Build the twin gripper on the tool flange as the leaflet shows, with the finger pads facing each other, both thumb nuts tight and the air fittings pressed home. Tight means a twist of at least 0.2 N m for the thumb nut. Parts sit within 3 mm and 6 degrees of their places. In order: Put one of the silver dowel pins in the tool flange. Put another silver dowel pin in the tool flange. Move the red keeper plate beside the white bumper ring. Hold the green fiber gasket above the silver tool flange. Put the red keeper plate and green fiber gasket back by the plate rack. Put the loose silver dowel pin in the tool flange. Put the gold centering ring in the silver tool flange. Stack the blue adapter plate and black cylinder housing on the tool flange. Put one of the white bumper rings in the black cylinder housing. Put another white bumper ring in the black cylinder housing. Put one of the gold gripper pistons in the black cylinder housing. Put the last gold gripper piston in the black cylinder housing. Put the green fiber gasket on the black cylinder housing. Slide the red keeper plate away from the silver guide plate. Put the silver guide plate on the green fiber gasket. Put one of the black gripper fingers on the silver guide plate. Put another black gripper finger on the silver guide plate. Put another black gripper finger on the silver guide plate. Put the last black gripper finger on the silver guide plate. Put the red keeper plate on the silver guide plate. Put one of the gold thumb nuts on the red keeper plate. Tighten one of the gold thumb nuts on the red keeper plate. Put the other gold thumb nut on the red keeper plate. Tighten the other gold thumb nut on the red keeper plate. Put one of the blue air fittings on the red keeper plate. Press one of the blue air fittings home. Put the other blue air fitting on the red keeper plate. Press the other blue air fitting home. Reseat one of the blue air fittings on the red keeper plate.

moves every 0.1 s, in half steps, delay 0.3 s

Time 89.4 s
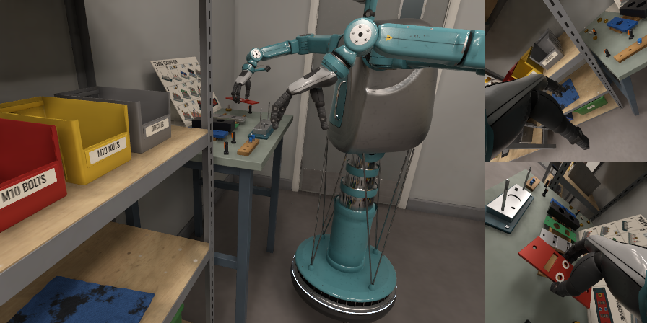C522 R504566625500600500434500425051t515514624i524579625m507579625e583501667 L539544432500600500600500493096t515512623i521394624m504394625e632501408

R530498517500532500500
R530498517499532498500
R530498517499532498500
R528498517500532500500
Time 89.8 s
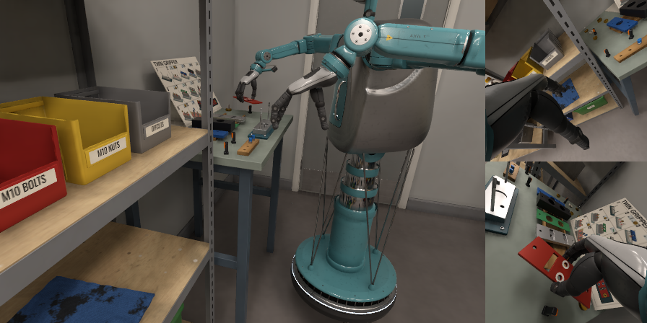C522 R510566628500600500418500443051t515514624i524579625m507579625e593501671 L539544432500600500600500493096t515512623i521394624m504394625e632501408

R528498517500532500500
R530500517500532500500
R530500517500534500500
R528498517500534500500
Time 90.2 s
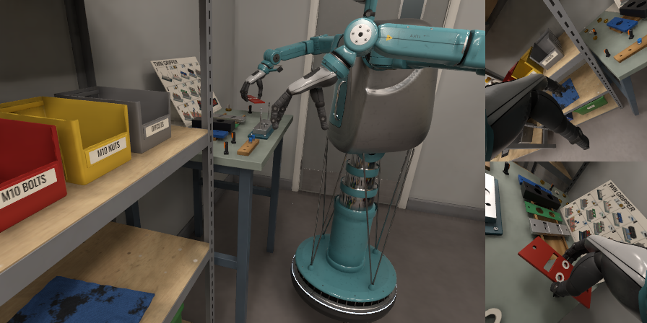C522 R517565632500600500407500464051t515514624i524579625m507579625e602501673 L539544432500600500600500493096t515512623i521394624m504394625e632501408

R528498517500532500500
R529504515499532498500
R528510513499532498500
R525520510500532500500
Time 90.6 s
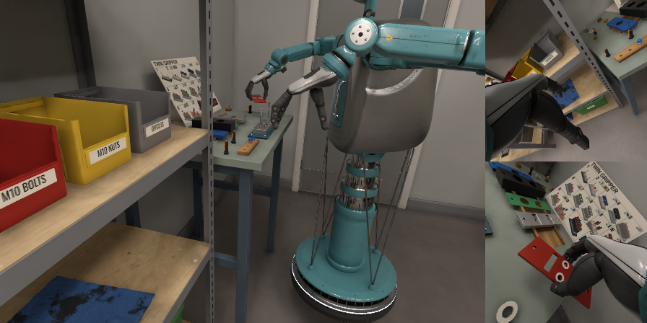C522 R523565636500600500401500489051t515514624i524579625m507579625e610503674 L539544432500600500600500493096t515512623i521394624m504394625e632501408

R522526505500530500500
R519528502500526500500
R514528502500520500500
R507530501502512499500
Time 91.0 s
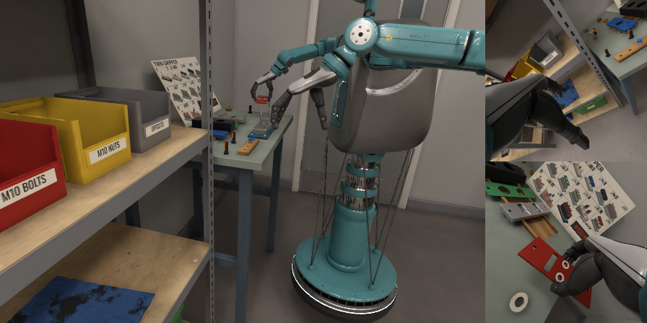C522 R529567639500600500401500513051t515514624i524579625m507579625e615504674 L539544432500600500600500493096t515512623i521394624m504394625e632501408

R503530501
R500530500
R500528500
R500524500
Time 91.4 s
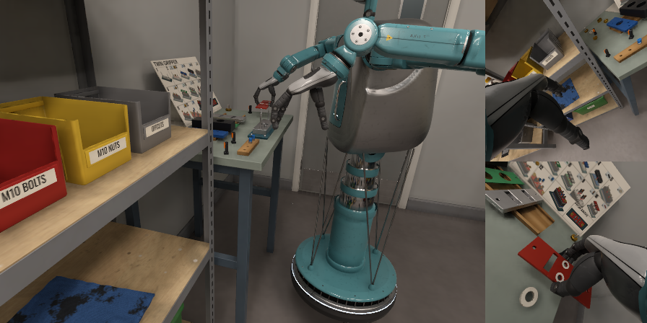C522 R532574640500600500404500528051t515514624i524579625m507579625e613504674 L539544432500600500600500493096t515512623i521394624m504394625e632501408

R500518500
R500512500
R500508500
R500506500
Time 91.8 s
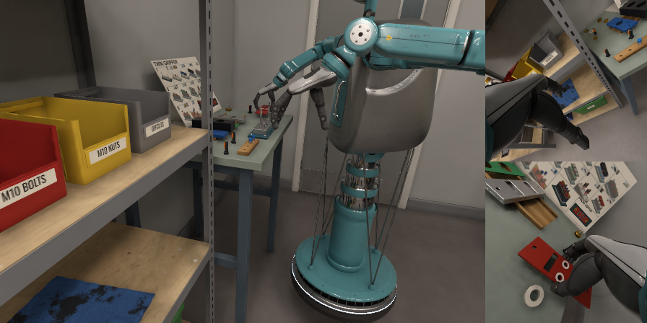C522 R532580640500600501404500528051t515514624i524579625m507579625e611505674 L539544432500600500600500493096t515512623i521394624m504394625e632501408

R500504500498500501500
hold
R502500499
hold
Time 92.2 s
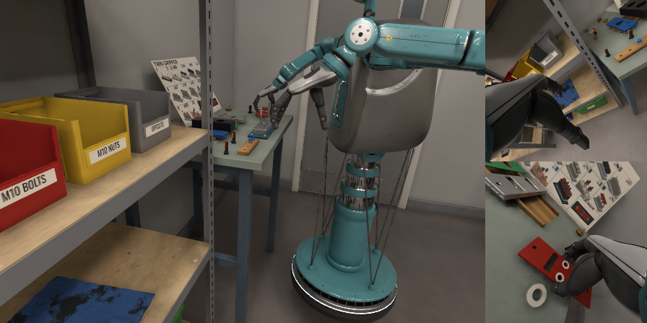C522 R532582640500600501404500528051t515514624i524579625m507579625e610505674 L539544432500600500600500493096t515512623i521394624m504394625e632501408

hold
Rt501513498i500493499m499494499
Rt500504500i500498500m500498500
Rt500499500i500501500m500501500
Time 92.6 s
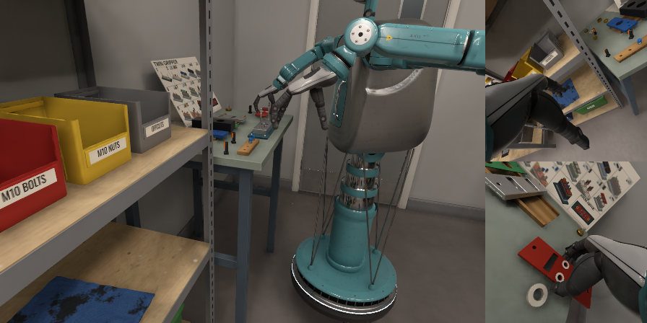C522 R533583640500600500404500528051t515514624i524579625m507579625e610505674 L539544432500600500600500493096t515512623i521394624m504394625e632501408

Rt500499500i500502500m500501500
Rt500499500i500502500m500502500
Rt500498500i500502500m500502500
Rt500495500i500505500m500506500
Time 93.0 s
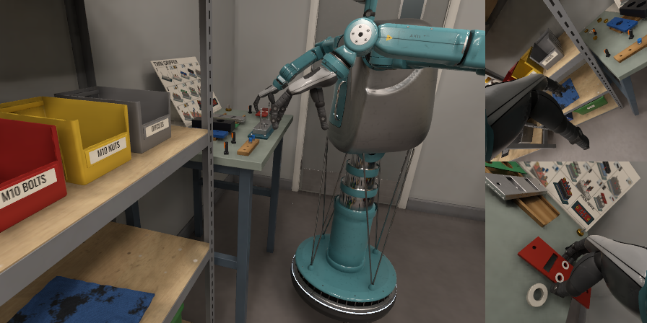C522 R533583640500600500404500528053t515512625i524580625m507580625e610505674 L539544432500600500600500493096t515512623i521394624m504394625e632501408

hold
hold
hold
Ri500501500
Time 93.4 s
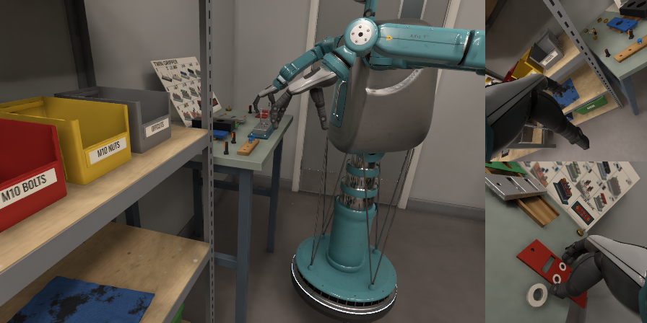C522 R533583640500600500404500528062t515508624i524585625m507585625e610505674 L539544432500600500600500493096t515512623i521394624m504394625e632501408

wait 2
R500490500
R500480500
R500476500
R499474498
R499464494
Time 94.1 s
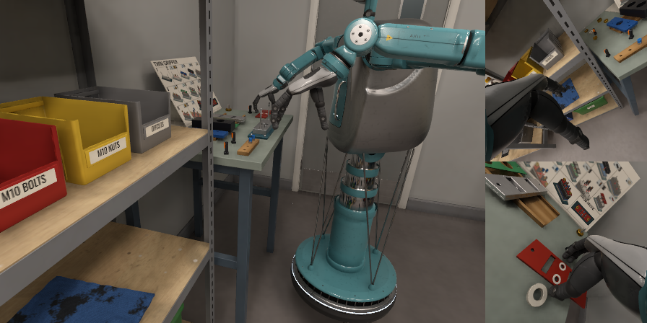C522 R533582640500600500404500528065t515507624i524586625m507587625e610505674 L539544432500600500600500493096t515512623i521394624m504394625e632501408

R499450489
R497444490
R497448490
R499468494
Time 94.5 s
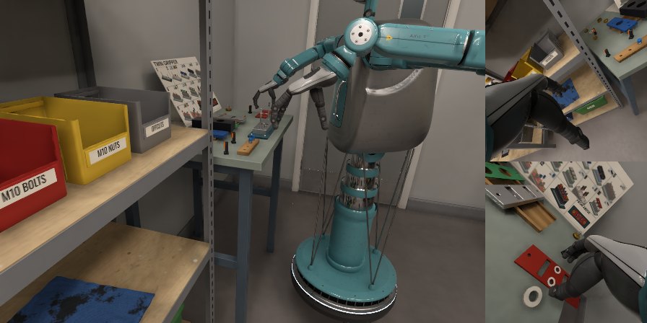C522 R532575639500600500404500528065t515507624i524586625m507587625e612504674 L539544432500600500600500493096t515512623i521394624m504394625e632501408

hold
hold
hold
Ri499501500m500499500
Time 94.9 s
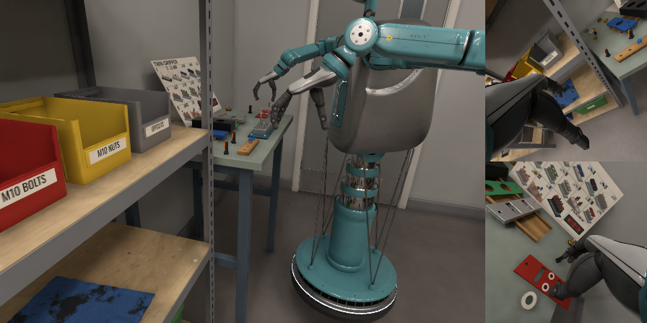C522 R532565637500600500404500528065t515507624i524586625m507587625e614503674 L539544432500600500600500493096t515512623i521394624m504394625e632501408

Rt500496501i498506501m499487496
Rt500489500i495513500m498466479
Rt500484499i494515499m499461461
Rt500485498i493513498m501471459
hold
Rm501497488
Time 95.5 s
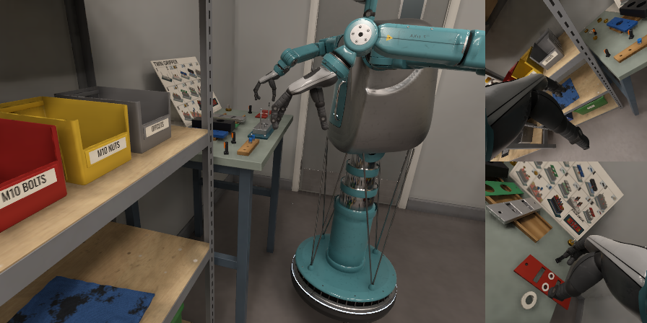C522 R532565637500600500404500528065t515503625i522593626m505572620e614503674 L539544432500600500600500493096t515512623i521394624m504394625e632501408

Rm500499494
Rm500500495
R493498495t500505501i500494501
R482498480t500511501i500488501
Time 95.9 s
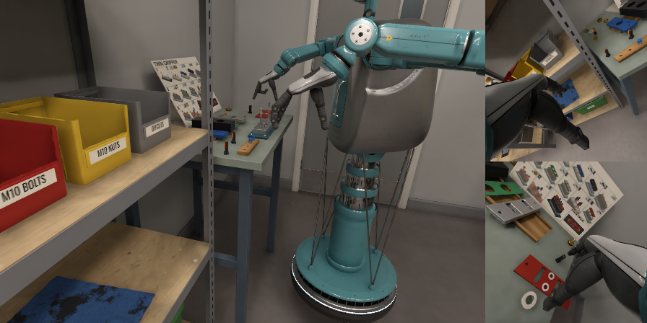C522 R532565637500600500404500528071t515488623i515604624m506543579e614503674 L539544432500600500600500493096t515512623i521394624m504394625e632501408

R467496465t500512501i500488500
R453496449t500513500i500493499
R446494437t500513500i500492499
R444494434t500513500i500488500e401488474
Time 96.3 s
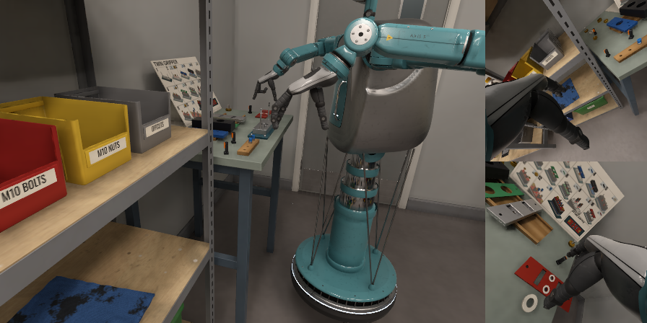C522 R530565635500600500404500528063t515492624i515598626m506543575e610503674 L539544432500600500600500493096t515512623i521394624m504394625e632501408

R445496436t500503500i500497500
R446496437t500506500i500495500m500500499
R446496437t500501500m500501500
R444494438t500504500i500495500m500501500
